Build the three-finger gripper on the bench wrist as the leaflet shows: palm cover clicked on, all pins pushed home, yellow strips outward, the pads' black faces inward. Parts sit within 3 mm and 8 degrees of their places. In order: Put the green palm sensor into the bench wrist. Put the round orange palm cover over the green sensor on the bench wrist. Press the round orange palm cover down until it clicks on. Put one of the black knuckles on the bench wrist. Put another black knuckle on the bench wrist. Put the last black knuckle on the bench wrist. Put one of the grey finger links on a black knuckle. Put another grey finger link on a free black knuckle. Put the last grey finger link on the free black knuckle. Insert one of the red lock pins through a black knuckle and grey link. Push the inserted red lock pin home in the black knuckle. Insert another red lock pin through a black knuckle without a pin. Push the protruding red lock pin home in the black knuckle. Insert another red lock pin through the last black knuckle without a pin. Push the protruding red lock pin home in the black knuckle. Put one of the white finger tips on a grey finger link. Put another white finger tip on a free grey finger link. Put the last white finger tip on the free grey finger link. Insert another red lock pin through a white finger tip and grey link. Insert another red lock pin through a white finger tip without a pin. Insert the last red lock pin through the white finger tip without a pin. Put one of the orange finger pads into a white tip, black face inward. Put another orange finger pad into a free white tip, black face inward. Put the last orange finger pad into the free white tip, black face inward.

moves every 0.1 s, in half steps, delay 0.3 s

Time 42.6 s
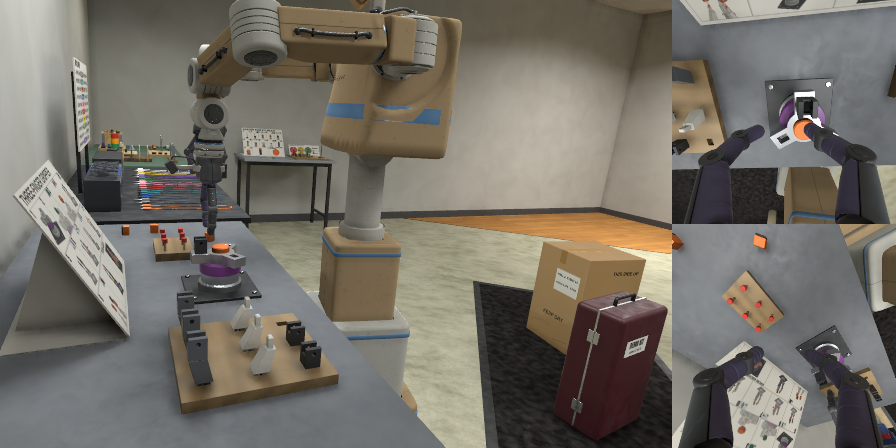C514 R414546553494597478596500472047t500468646i500532647e432470618 L438565483500600498460502591045t500531645i500469646e467471450

L588514418
L588518418
L586526423502500499500
L584534424
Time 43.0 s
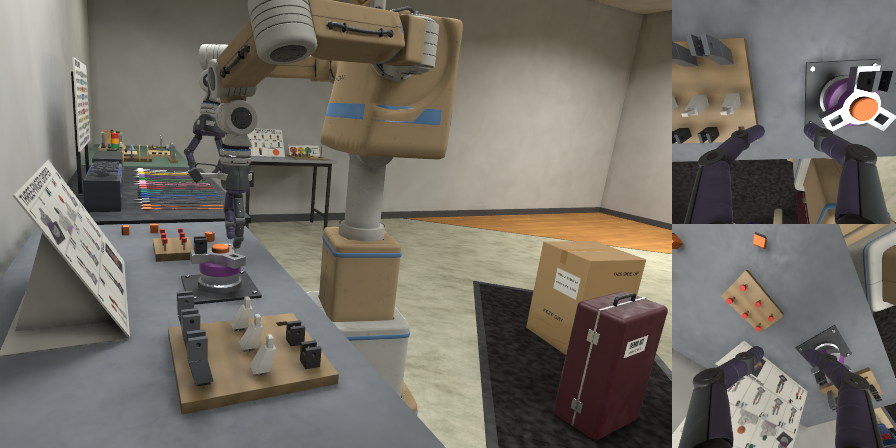C514 R414546553494597478596500472047t500468646i500532647e432470618 L456566464500600498460502591045t500531645i500469646e479471428

L582540425
L584550424500500500500
L572554433e580516473
L561558442e560514483
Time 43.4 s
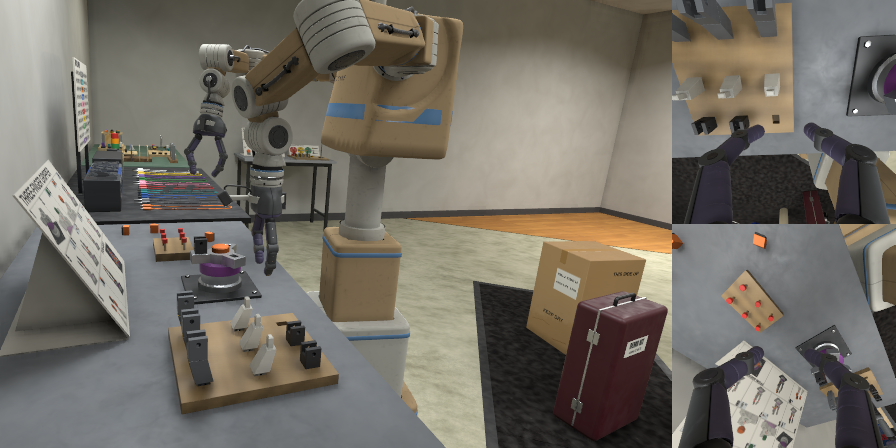C514 R415546552494597478596500472047t500468646i500532647e432470618 L474573446500600500460501591045t500531645i500469646e499474412

L540556460501498502500e530516495
L523554482e505522502
L509546496e491522506
L503532501e490520506
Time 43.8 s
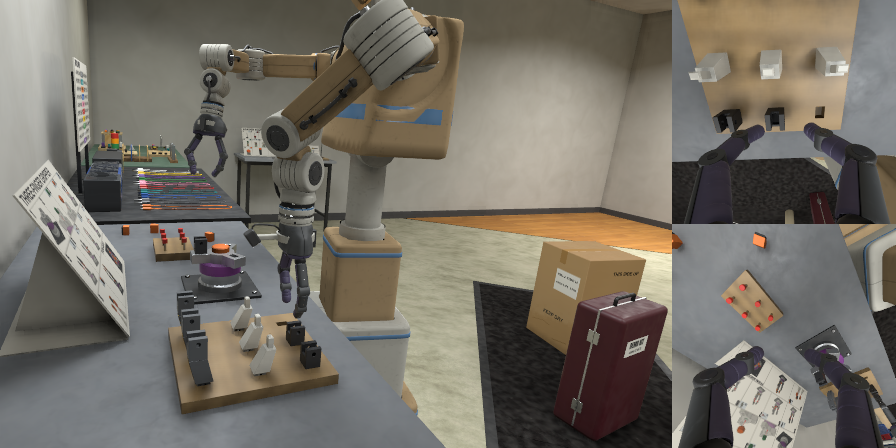C514 R415546552494597478596500472047t500468646i500532647e432470618 L489586432501600500459500591045t500531645i500469646e517477406

L503516501
hold
L501498502
hold
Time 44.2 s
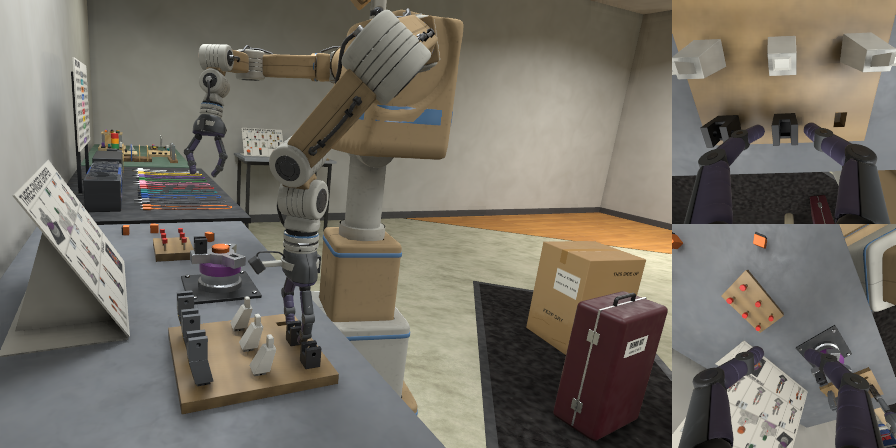C514 R414546552494597478596500472047t500468646i500532647e432470618 L490595430500600500459500591045t500531645i500469646e517482406

hold
hold
hold
L500496504
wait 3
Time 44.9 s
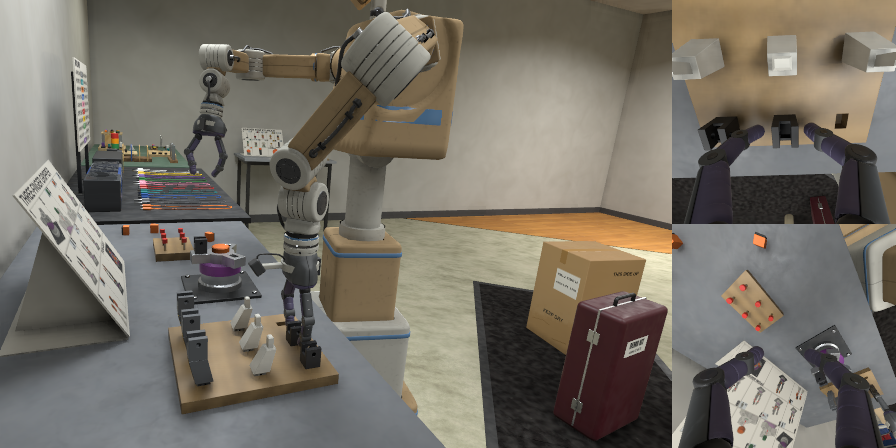C514 R415546552494597478596500472047t500468646i500532647e432470617 L490596430500600500459500591045t500531645i500469646e516483407

Lt500489500i500511500
hold
Lt500489500i500512500
Lt500499500i500504499
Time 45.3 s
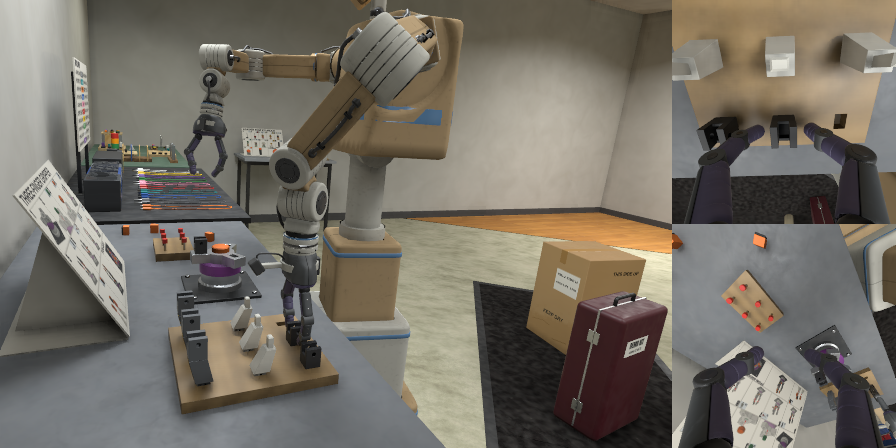C514 R415546552494597478596500472047t500468646i500532647e432470617 L490596430500600500459500591045t500531645i500470646e516483407

Lt500490497i500517494
Lt500479490i500531484
Lt500471486i500539478
Li500537479
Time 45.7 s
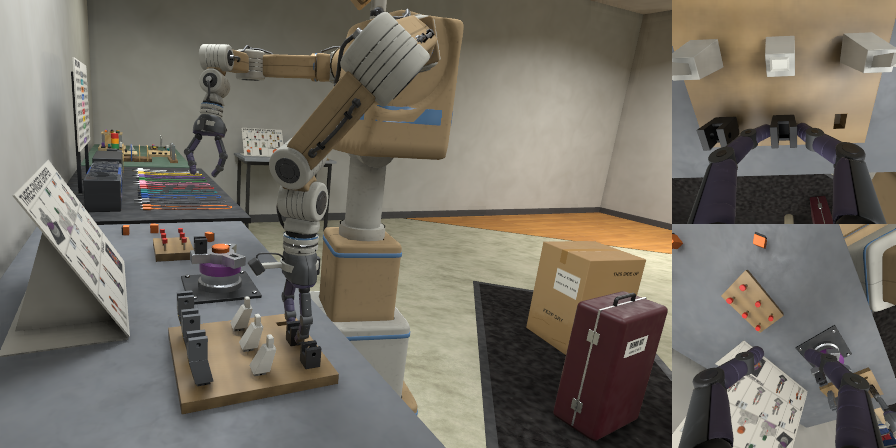C514 R415546552494597478596500472047t500468646i500532647e432470617 L490596430500600500459500591025t500522646i500480646e516483407

L501490504i500538478
L501476502498502501500
L501460502500500500500
L502450506501494497500
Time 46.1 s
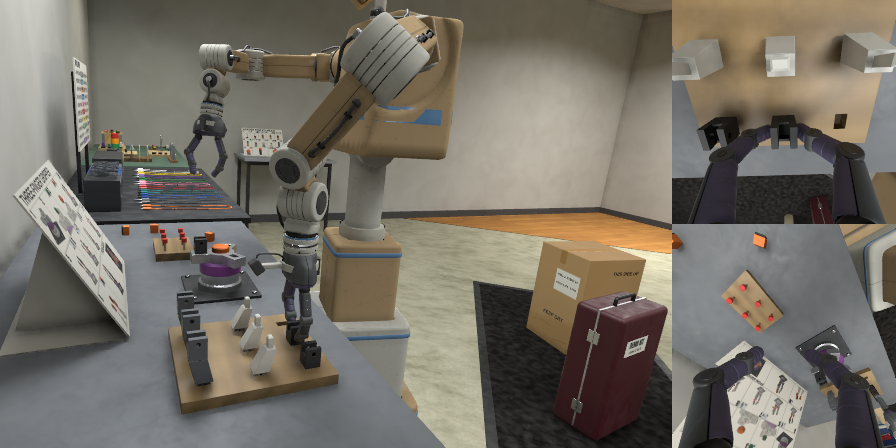C514 R415546552494597478596500472047t500468646i500532647e432470617 L490596430500600500459500591021t500519645i500481645e516483407

L497442519502482495500
L486436536504468490500
L475432551506458487500
L468440556503454486500
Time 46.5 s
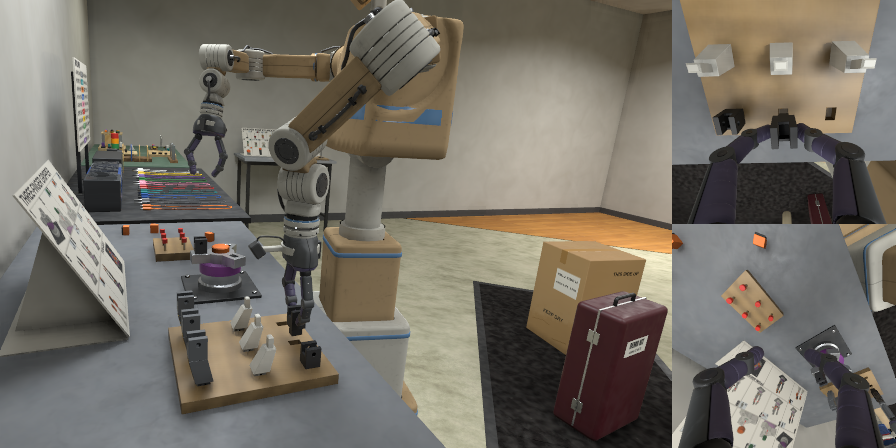C514 R415546552494597478596500472047t500468646i500532647e432470617 L490587431501600501456500590021t500519645i500481645e519479405

L462446560501450487500
L458454562501448487500
L454456563499444487500e422484535
L450458563496442489500
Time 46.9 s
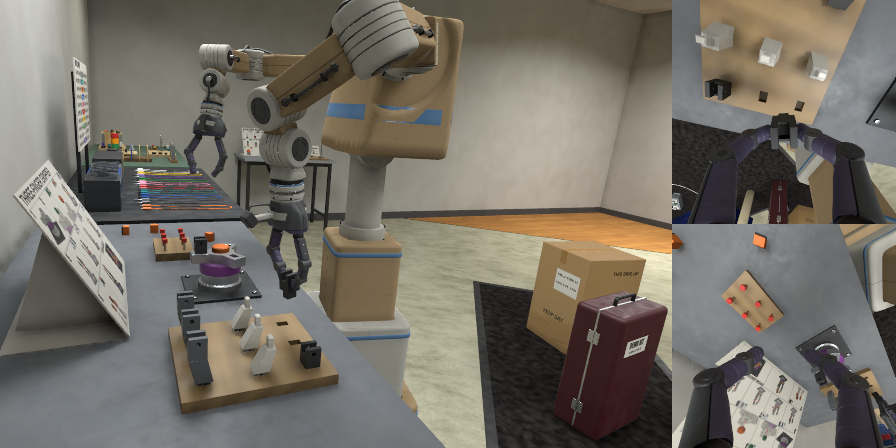C514 R414546553494597478596500472047t500468646i500532647e432470617 L484574441508600505430502572021t500519645i500481645e512475407

L443460561494438491500
L441466558493436492500e430478547
L438468555491432495500e434470550
L438472555488432498500e439470557
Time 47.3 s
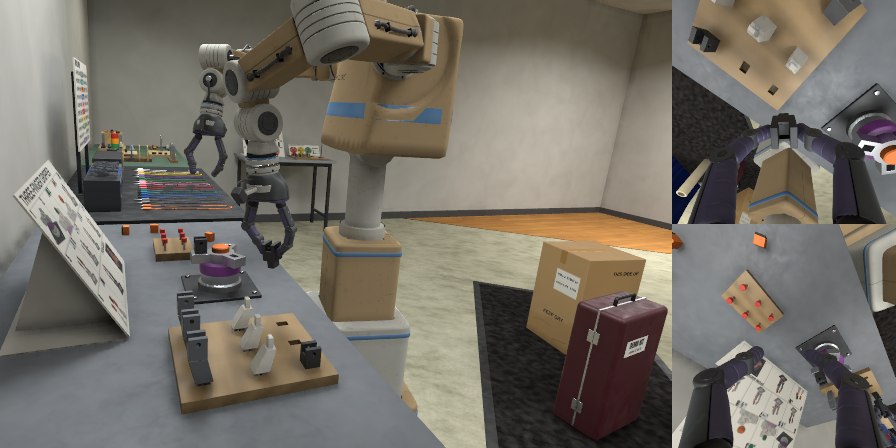C514 R415546552494597478596500472047t500468646i500532647e432470617 L473565455513599508407510536021t500519645i500481645e497471413

L441480558489432500500e442484555
L444490565488432503500e447500562
L457506571489434504500e449516561
L467520575490436506500
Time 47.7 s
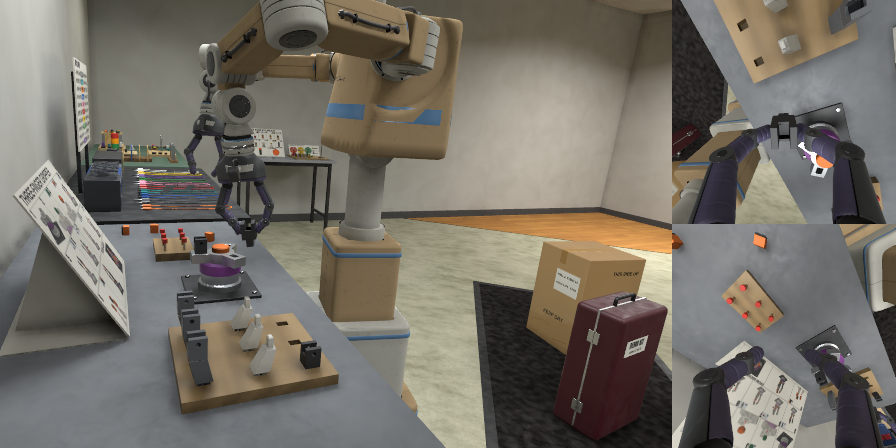C514 R414546553494597478596500472047t500468646i500532647e432470617 L459559466512599507402513486021t500519645i500481645e484466424

L480532570490440508500
L491544559491446510500
L500542539493458509500
L504534520496470506500
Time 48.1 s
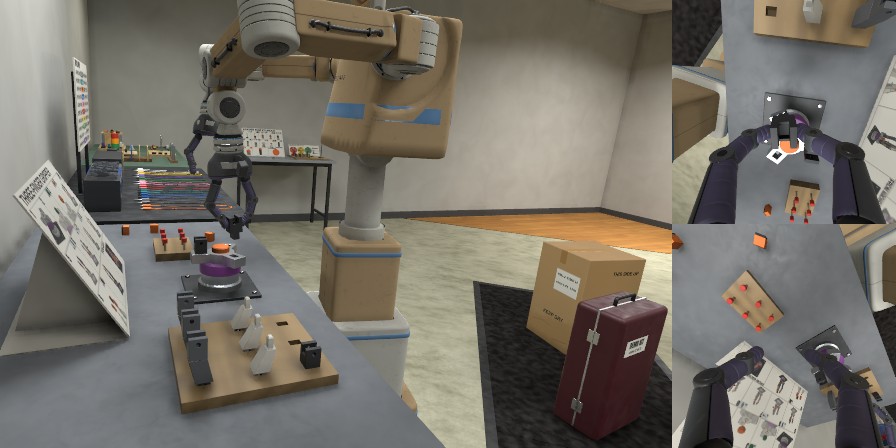C514 R414546553494597478596500472047t500468646i500532647e432470617 L449562482507600504420508440021t500519645i500481645e473468437

L504520505498484505500
hold
hold
hold
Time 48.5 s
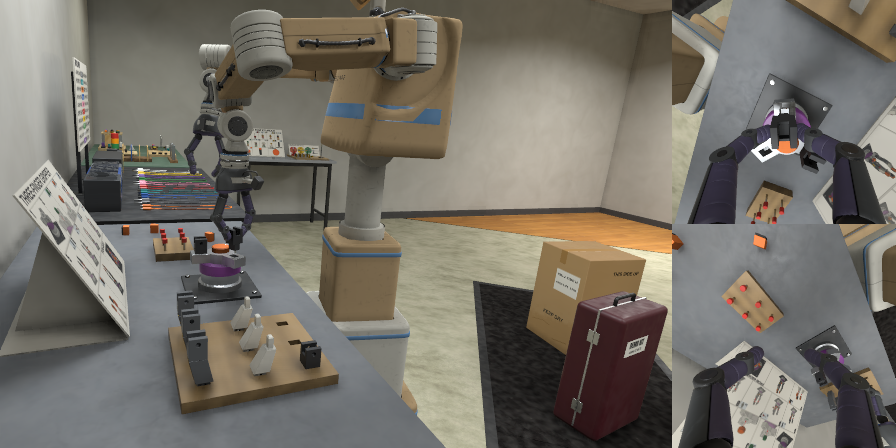C514 R414546553494597478596500472047t500468646i500532647e432470617 L449571489501600500440501420021t500519645i500481645e469477446

hold
hold
hold
L504498499
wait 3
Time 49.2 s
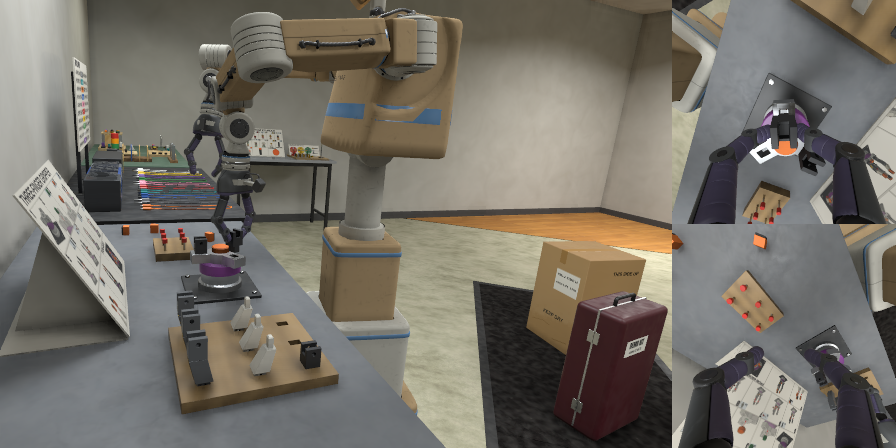C514 R414546553494597478596500472047t500468646i500532647e432470617 L449571489500600500441500419021t500519645i500481645e469477446

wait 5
L504504500500498500500
L504510500
L504510500498498501500
L502508499
L500508500
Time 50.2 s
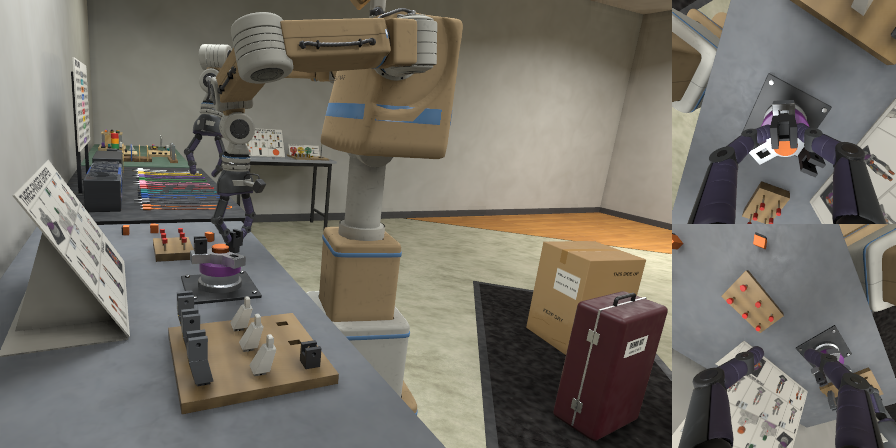C514 R414546553494597478596500472047t500468646i500532647e432470617 L449572488500600500441500419021t500519645i500481645e469478446

L502510499
L504510499
hold
Lt500473486i500538479
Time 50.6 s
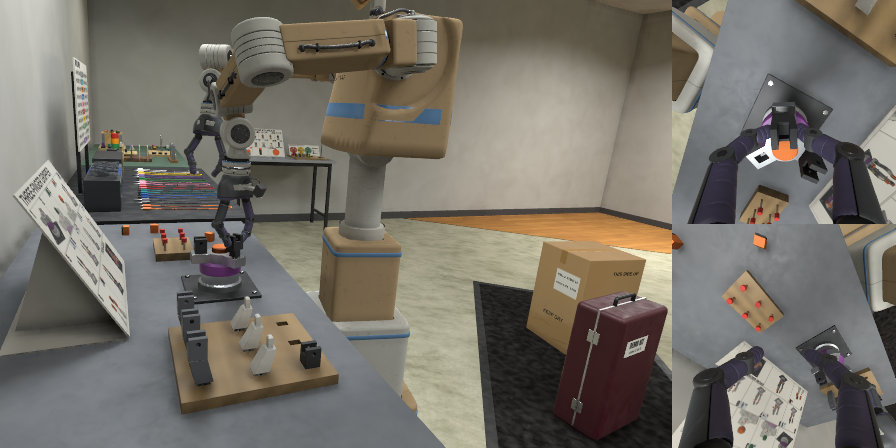C514 R415546553494597478596500472047t500468646i500532647e432470617 L449574489500600499442499418021t500519645i500481645e469479447

hold
hold
L507502497
L506498498
L504492499
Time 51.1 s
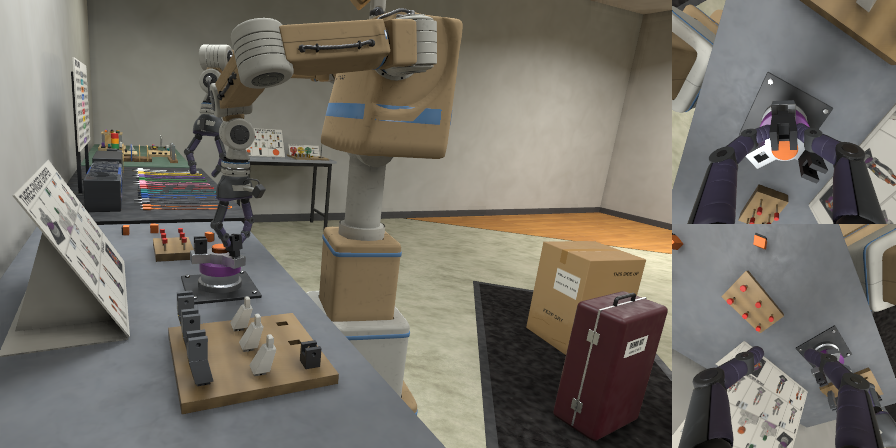C514 R414546553494597478596500472047t500468646i500532647e432470617 L448575489500600499442499418021t500519644i500481645e469480447

L503488497
hold
L503494501
L503496501
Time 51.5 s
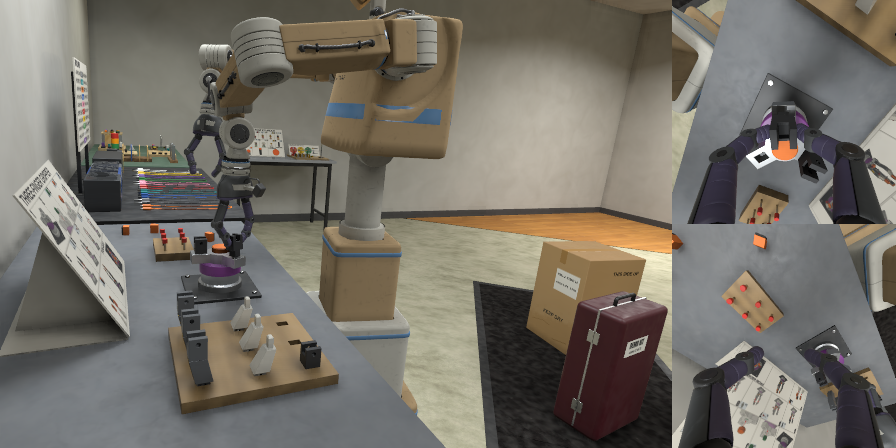C514 R414546553494597478596500472047t500468646i500532647e432470617 L449574489500600499442499418021t500519644i500481645e469479447

hold
hold
L504500499505500502500
L504502499508500503500
hold
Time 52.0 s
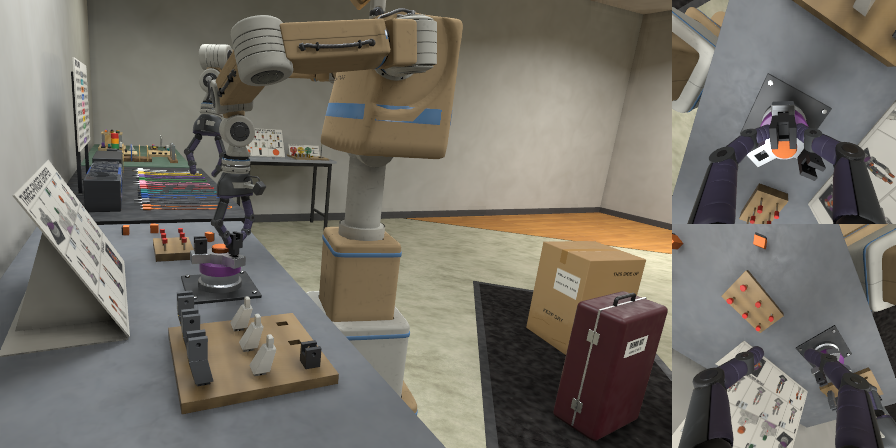C514 R414546553494597478596500472047t500468646i500532647e432470617 L449573488500600499442499418021t500519644i500481645e469479447

hold
L503500501
L504504500
L504508500
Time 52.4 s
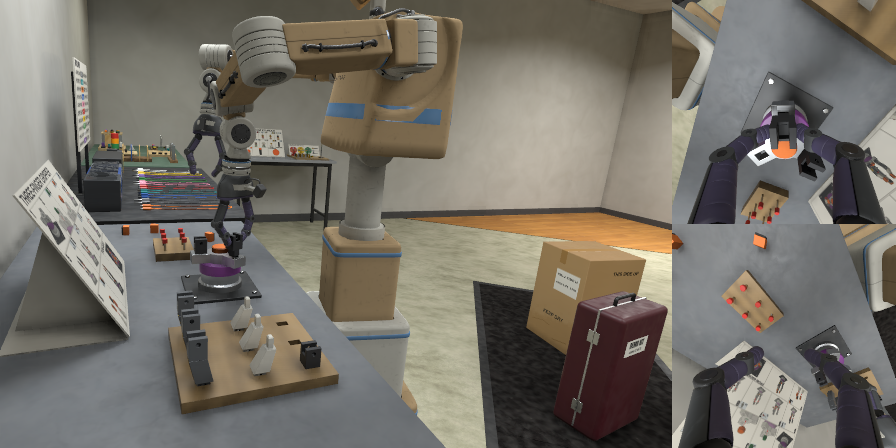C514 R415546553494597478596500472047t500468646i500532647e432470618 L449574488499600502442501419021t500519644i500481645e471479444

L504508500
L503504501
hold
hold
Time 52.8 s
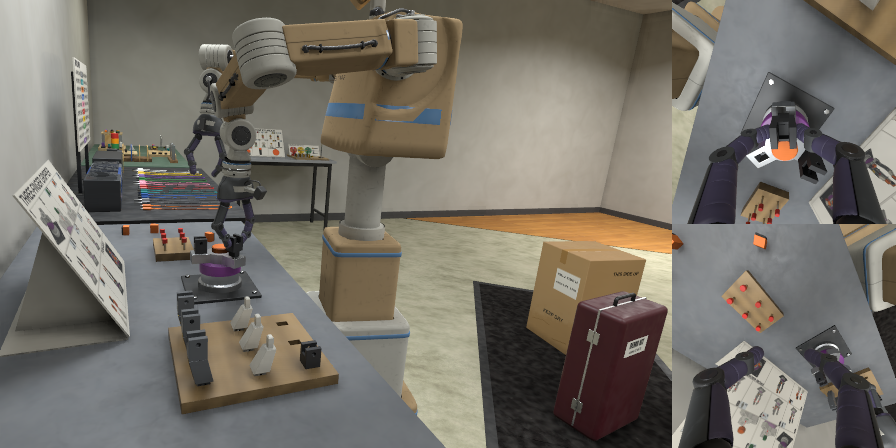C514 R414546553494597478596500472047t500468646i500532647e432470618 L449575488499600502442501419021t500519644i500481645e471480444

hold
hold
L502504499499500498500
L501510502496500495500
L501510502
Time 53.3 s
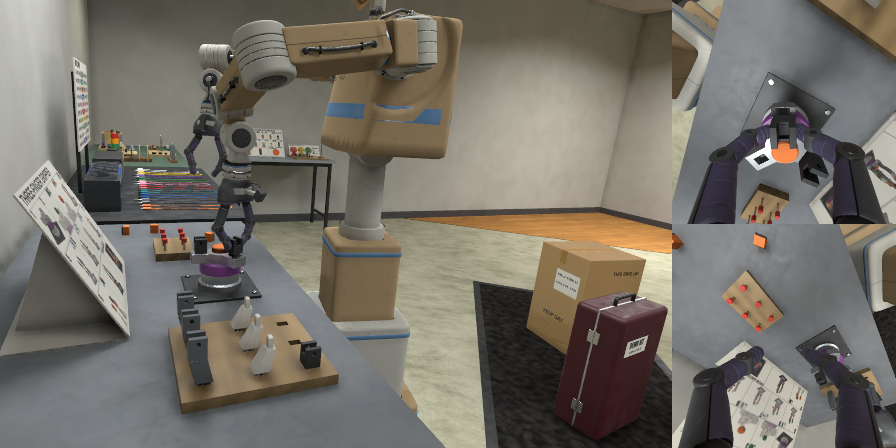C514 R414546553494597478596500472047t500468646i500532647e432470617 L449576488499600502442501419021t500519644i500481645e471481444

L503506501
hold
hold
hold
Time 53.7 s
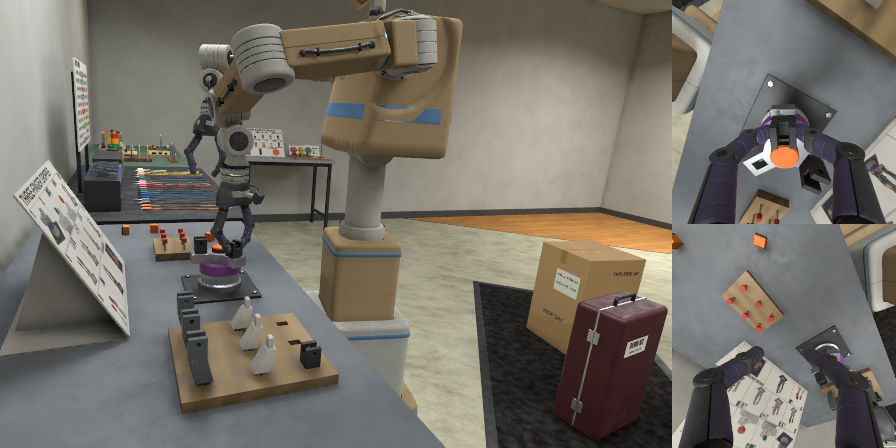C514 R414546553494597478596500472047t500468646i500532647e432470617 L449578488501600501442501419021t500519644i500481645e470482447

Lt500479491i500531486
Lt500493498i500511497
L504500499t500501500i500499500
Lt500503500i500497500
Lt500505500i500496500
Lt500510500i500491500
Lt500508501i500491500
Li500494500
L503494501t500502501
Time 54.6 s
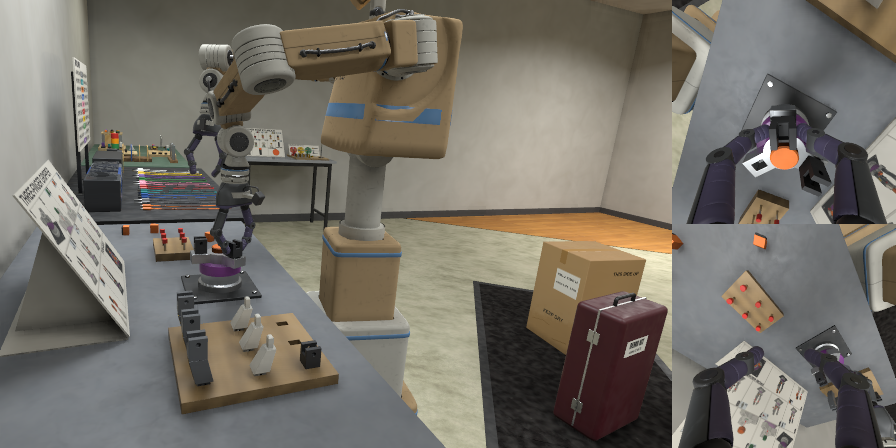C514 R414546553494597478596500472047t500468646i500532647e432470617 L449578488501600501442501419028t500522645i500477646e470482446

L503482501
L503466501
L508456493499498498500
L515452479496494500500e500458485
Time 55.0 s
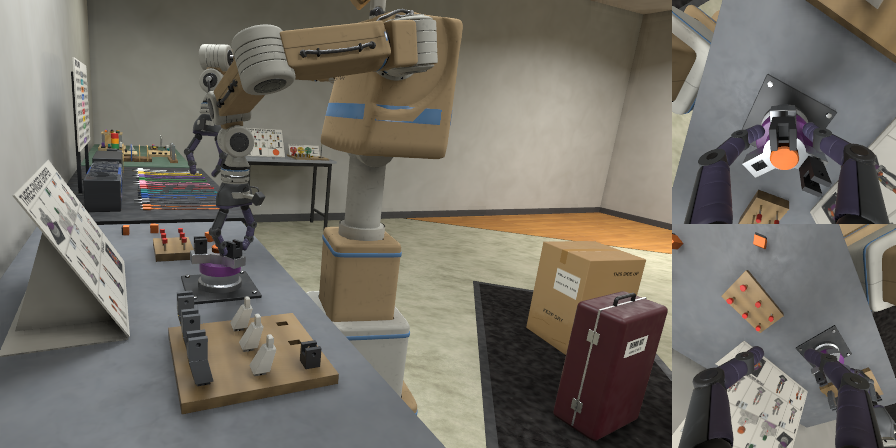C514 R414546553494597478596500472047t500468646i500532647e432470617 L449578488501600501442501419044t500530646i500470646e470482446

L535460454493488498500e508450471
L557472428490480497500e525466449
L570490410489472500500e541488434
L572506400490466502500e553502427
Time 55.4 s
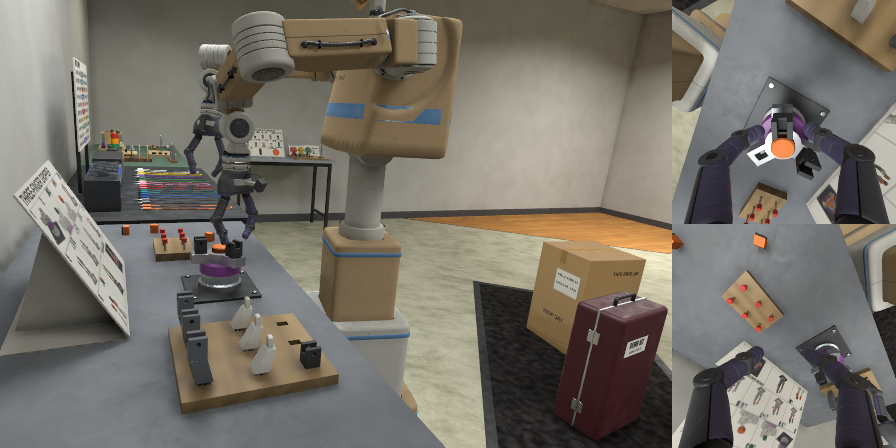C514 R414546553494597478596500472047t500468646i500532647e432470618 L450570486501600500444500417045t500531646i500470646e470476444

L572514400492460501500e563510426
L571518401494458502500e577510422
L567522403497458503500e590510423
L563526404501456504500e606516430
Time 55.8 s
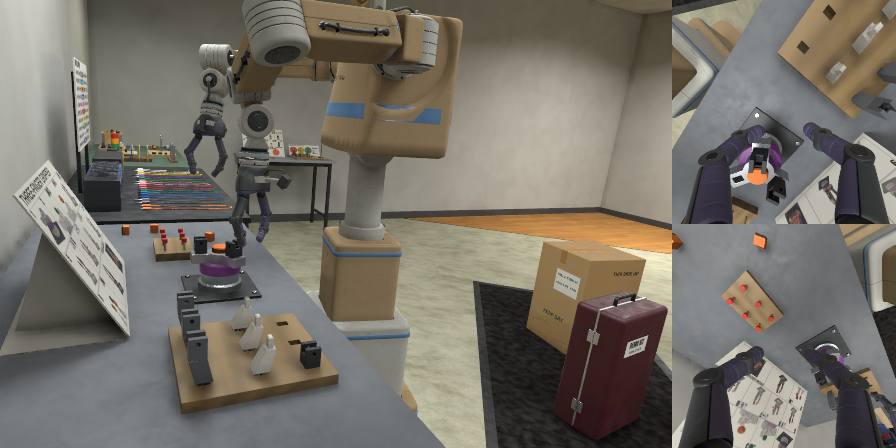C514 R415546553494597478596500472047t500468646i500532647e432470618 L463568468501600493461494408045t500531646i500470646e478472430

L561530405503454503500
L562532402503454503500
L563536404504458505500
L563540409506462504500
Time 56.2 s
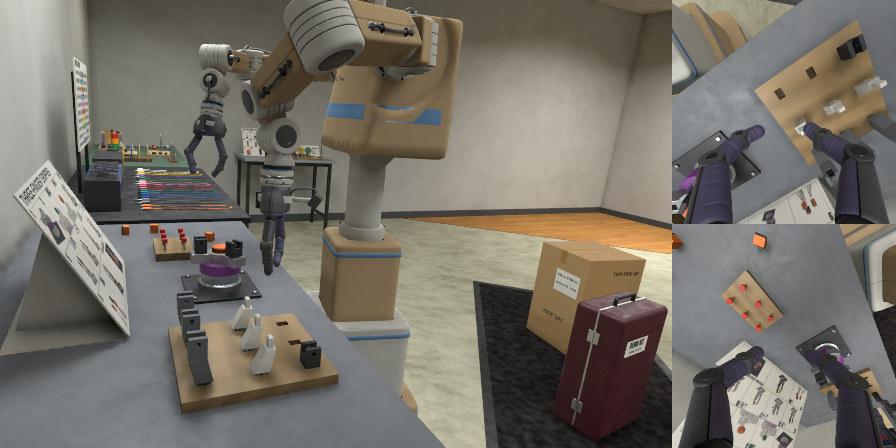C514 R415546553494597478596500472047t500468646i500532647e432470618 L477573445502600492493492401045t500531646i500470646e499474413

L557542415506466504500
L545542428505472502500
L531546453503480501500
L515546479501488502500
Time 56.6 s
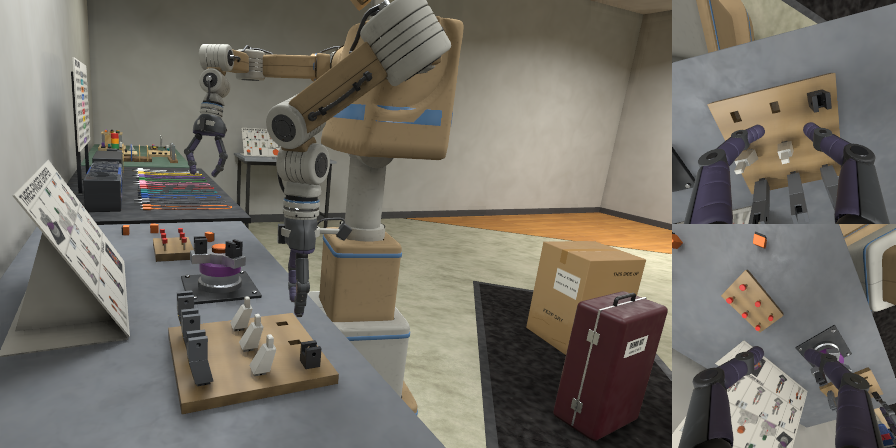C514 R415546552494597478596500472047t500468646i500532647e432470618 L491582424501600496526496404045t500531646i500469646e525476404

L505536496
L503524501
hold
L503500503
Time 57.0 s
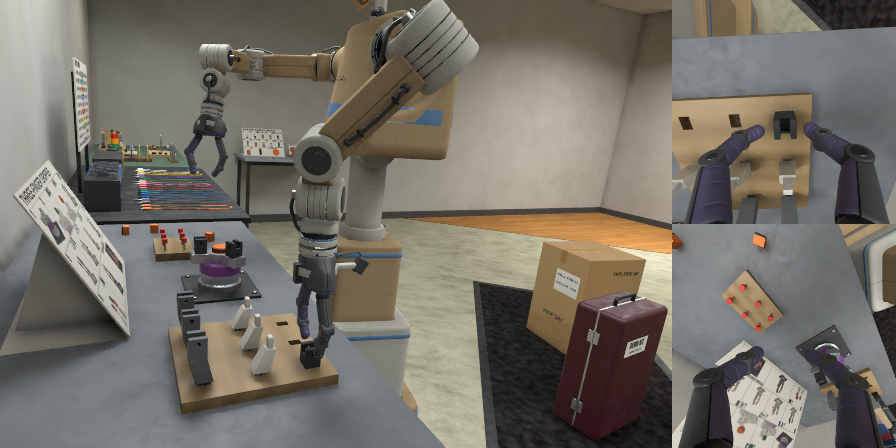C514 R415546552494597478596500472047t500468646i500532647e432470618 L498592412501600500541499409045t500531646i500469646e530479403

L501498502
hold
Lt500494500i500505500
L501496502t500488500i500511500
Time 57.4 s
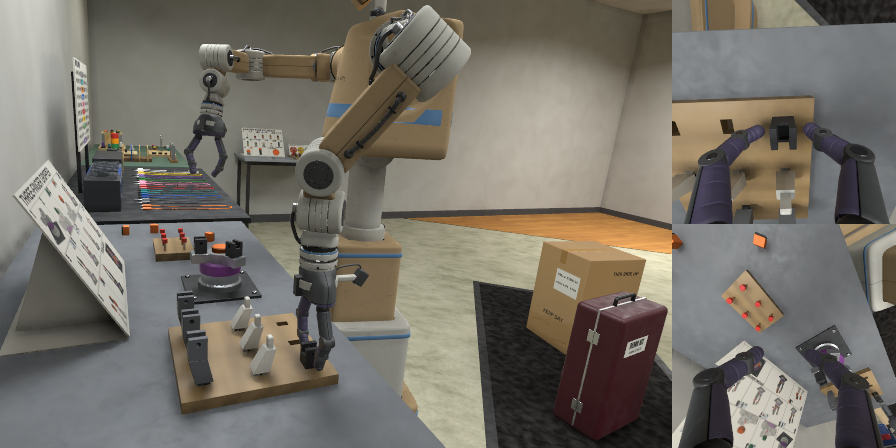C514 R415546552494597478596500472047t500468646i500532647e432470618 L498596412501600499541499409045t500531646i500469646e529480404

L498496501501500502500t500488500i500511500
Li500511500
Lt500498500i500501500
Lt500489496i500515495
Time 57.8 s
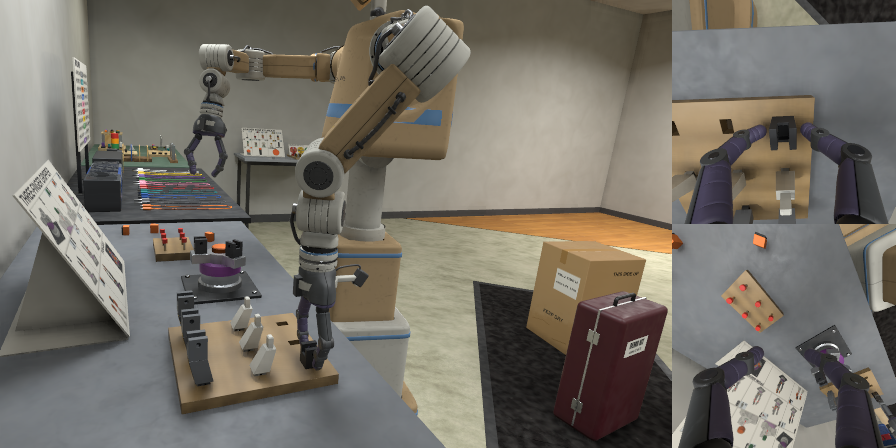C514 R415546552494597478596500472047t500468646i500532647e432470618 L498596412500600499541499409035t500525646i500474646e528480404

Lt500478490i500530486
Lt500471484i500540476
L501494504t500472485i500540477
L501482504t500472485i500541476
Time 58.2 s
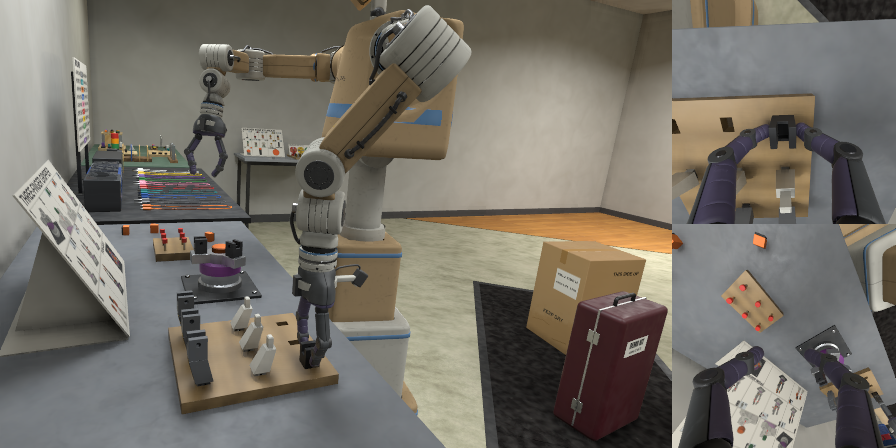C514 R415546552494597478596500472047t500468646i500532647e432470618 L497596412500600500541500409024t500519646i500479647e529480404

L501468502t500472486
L498458505502504499500
L491456514504510499500
L470460538505526496500e472488500
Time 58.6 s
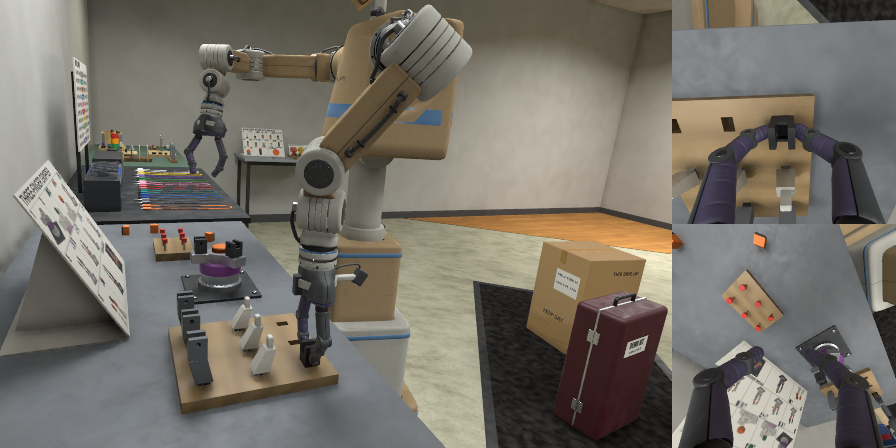C514 R415546552494597478596500472047t500468646i500532647e432470618 L497595412500600500541500409021t500517645i500480646e529480404

L444466561507540495500e438496505
L430462579511552496500e416496512
L426458590511560496500
L427454598512566497500
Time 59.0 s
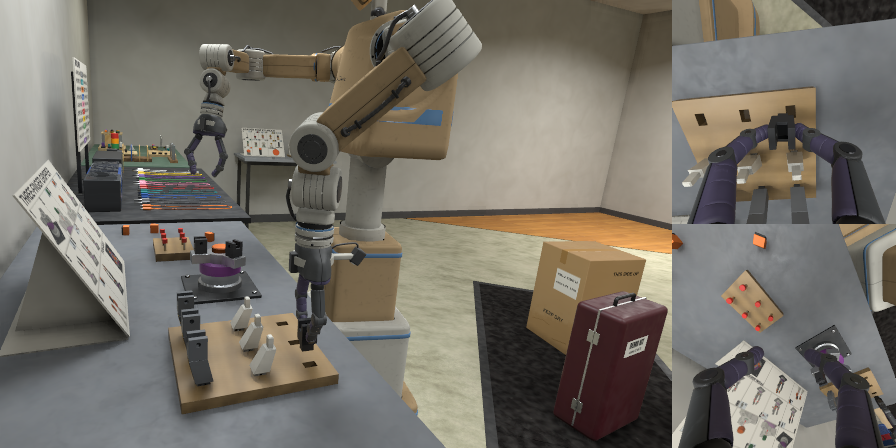C514 R415546552494597478596500472047t500468646i500532647e432470618 L494587416501600502532502405021t500517645i500480646e530476403

L430454601513568499500
L436452600510568503500
L440450603509568505500e407480548
L443452606509568505500e410478555
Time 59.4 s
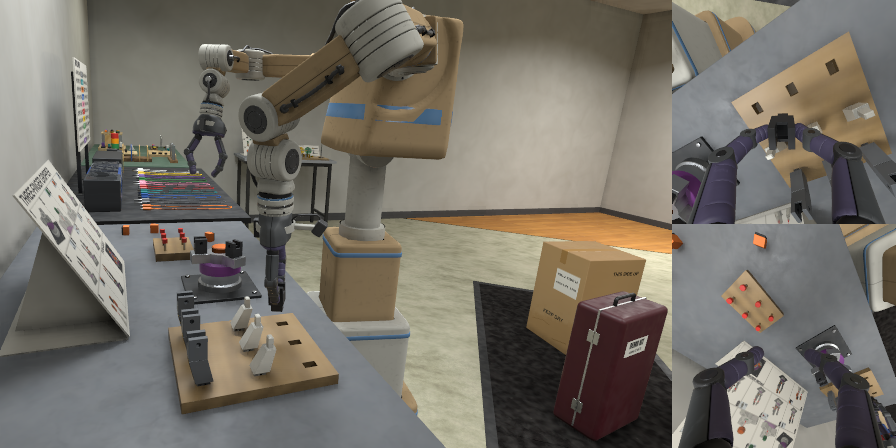C514 R414546552494597478596500472047t500468646i500532647e432470618 L478578435506599509489509401021t500517645i500480646e511475407

L445454606507568508500e413474562
L448456607504568509500
L446458609502568510500
L451470610500564511500
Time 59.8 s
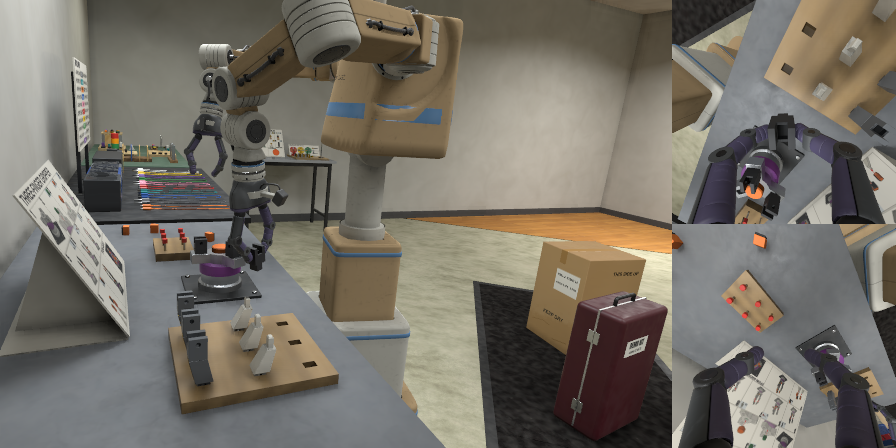C514 R415546552494597478596500472047t500468646i500532647e432470617 L464568457508599512441514421021t500517645i500480646e492471417

L453480615498562512500
L454498613496558510500
L457518603494552511500
L467538580493542509500
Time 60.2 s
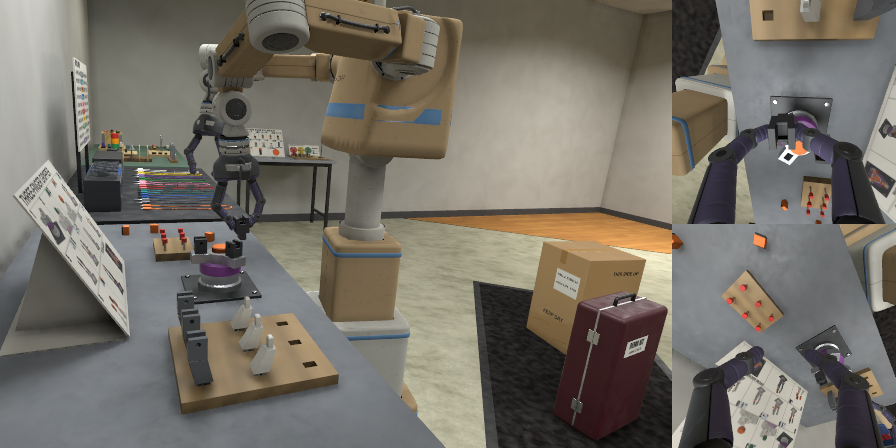C514 R414546553494597478596500472047t500468646i500532647e432470617 L453561481507599509409510460021t500517645i500480646e475466435

L478548554492532507500
L489542526496522506500
L496530506498512505500
L499516498
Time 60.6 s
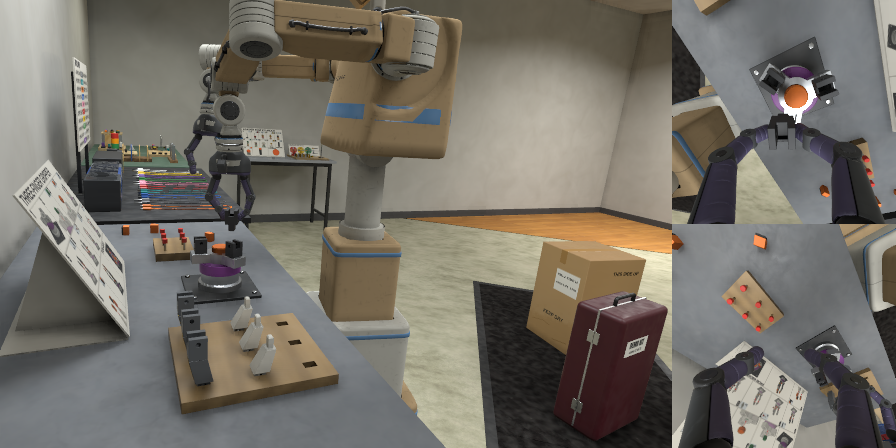C514 R414546553494597478596500472047t500468646i500532647e432470617 L443564503503600503400503498021t500517645i500480646e464468459

hold
hold
hold
hold
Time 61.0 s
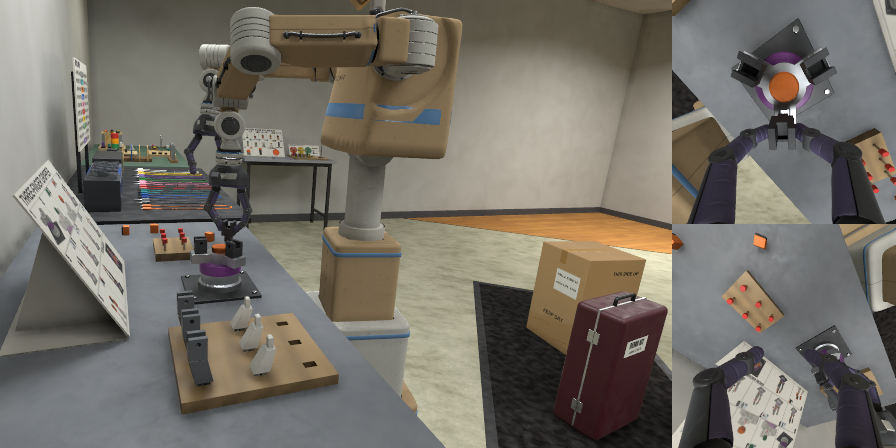C514 R414546553494597478596500472047t500468646i500532647e432470617 L441572507500600500401501510021t500517645i500480646e463472467

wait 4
L500504500501502497500
L497510499
L499512498501500497500
L502510499
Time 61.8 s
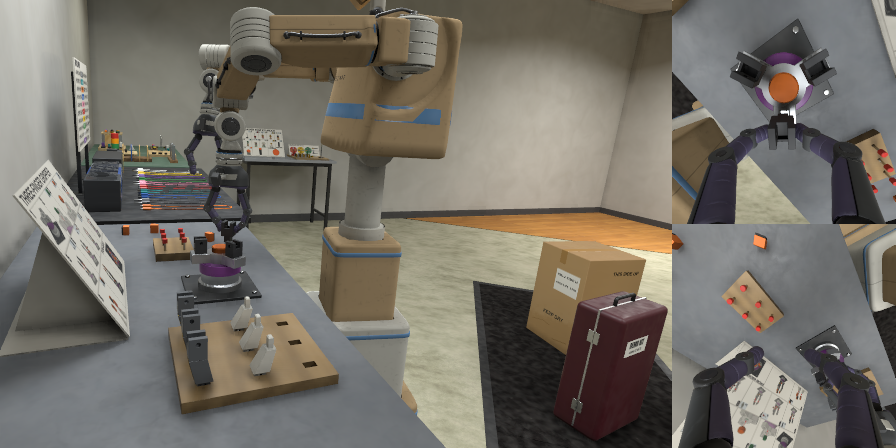C514 R414546553494597478596500472047t500468646i500532647e432470618 L441572507500600500400500510021t500517645i500480646e463473466

L502510499
L502508499
hold
L504498499
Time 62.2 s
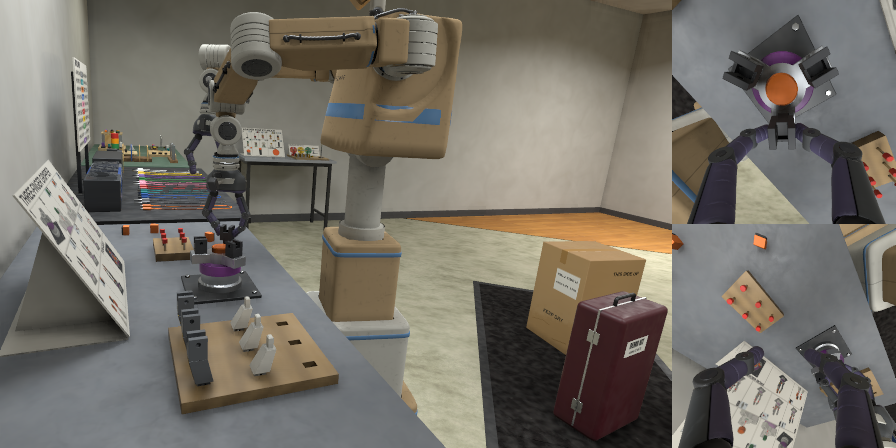C514 R414546553494597478596500472047t500468646i500532647e432470618 L440575507502600500401502510021t500517645i500480646e463475468

hold
hold
hold
L502504499
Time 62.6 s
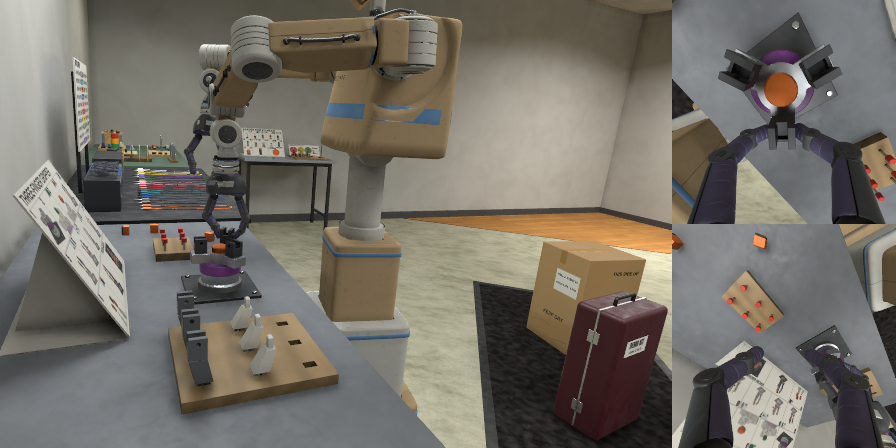C514 R414546553494597478596500472047t500468646i500532647e432470618 L440576507502600500401502510021t500517645i500480646e463476468

L502510499498500501500
L504510499
L504508499
hold
hold
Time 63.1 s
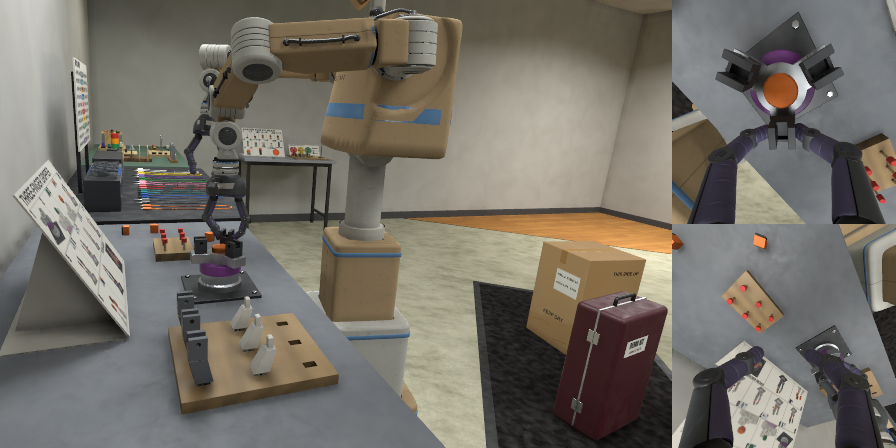C514 R414546553494597478596500472047t500468646i500532647e432470618 L440577507502600500401502510021t500517645i500480646e463477469

hold
Lt500486495i500523491
Lt500501500i500501500
Lt500502500i500498500
Lt500504500i500496500
Lt500511500i500491500
Lt500512500i500490500
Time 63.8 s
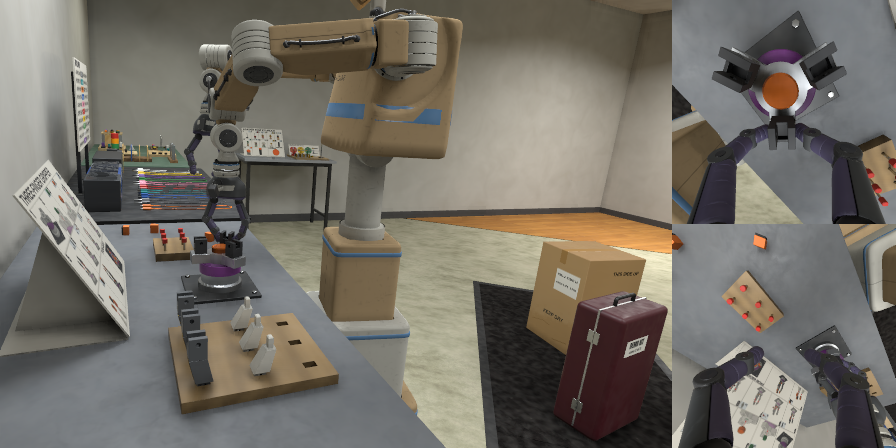C514 R414546553494597478596500472047t500468646i500532647e432470617 L440578507502600500401502510024t500519645i500478646e463477469

Lt500508500i500495500
hold
L502486499
L504470499
